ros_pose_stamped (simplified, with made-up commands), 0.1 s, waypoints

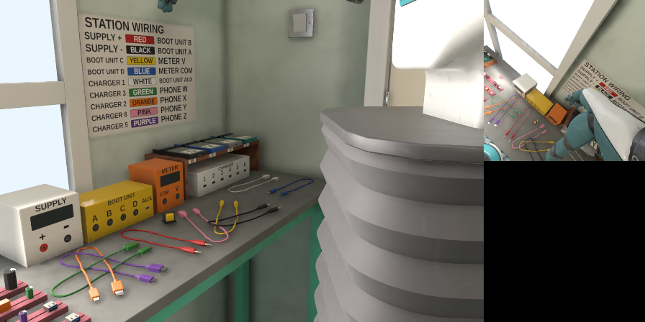R 387 -436 500, -8 17 -98, 93 -33 -13, 96, tips 15 -12 123, 21 106 124, 4 106 125, -13 107 122, -28 104 102. Base. Camera 227 452 361, 5 -97 -23, -100 -5 0
pose: {position: {x: 0.3871, y: -0.4362, z: 0.4996}, orientation: {x: -0.816, y: -0.570, z: -0.017, w: 0.093}}
gripper: {position: 0.0960}
thumb: {thumb_x: 0.0149, thumb_y: -0.0120, thumb_z: 0.1231}
index: {index_x: 0.0211, index_y: 0.1057, index_z: 0.1242}
middle: {middle_x: 0.0040, middle_y: 0.1062, middle_z: 0.1253}
ring: {ring_x: -0.0125, ring_y: 0.1067, ring_z: 0.1216}
little: {little_x: -0.0281, little_y: 0.1044, little_z: 0.1022}
base: {forward: 0.0000, left: 0.0000, turn_left: 0.000}

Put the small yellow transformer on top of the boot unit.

pose: {position: {x: 0.4290, y: -0.4235, z: 0.3866}, orientation: {x: -0.858, y: -0.495, z: -0.046, w: 0.129}}
thumb: {thumb_x: 0.0149, thumb_y: -0.0119, thumb_z: 0.1231}
index: {index_x: 0.0211, index_y: 0.1056, index_z: 0.1243}
middle: {middle_x: 0.0039, middle_y: 0.1062, middle_z: 0.1253}
ring: {ring_x: -0.0126, ring_y: 0.1067, ring_z: 0.1216}
base: {forward: 0.0006, left: 0.0003, turn_left: 0.001}
